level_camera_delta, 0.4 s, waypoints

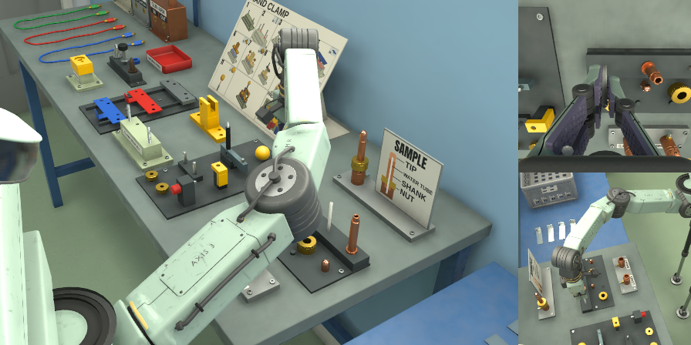R 76 660 998, 0 100 0, 54 0 -84, 5. Base. Camera 1633, 1 57 82, 100 -1 0

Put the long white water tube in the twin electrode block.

R500494500500500500495 B500500500
